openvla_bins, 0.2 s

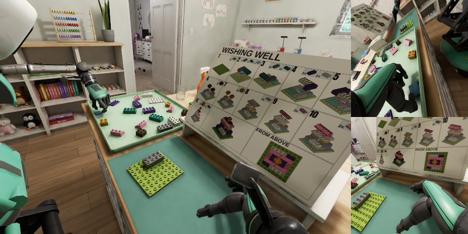R 97 180 364, -51 37 77, 71 -31 63, 96, tips 15 -12 123, 21 106 124, 4 106 125, -13 107 122, -28 104 102. L -385 -27 810, -3 88 48, -83 -29 48, 26, tips 16 -18 106, 16 -75 107, 6 -44 74, -10 -41 66, -21 -39 60. Camera 393, 4 -88 -48

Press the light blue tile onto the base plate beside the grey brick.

128 128 128 128 128 128 255 128 128 128 128 128 128 128 128 128 128 128 128 128 128 128 124 127 129 128 137 133 71 128 128 128 128 128 128 128 128 128 128 128 128 128 128 128
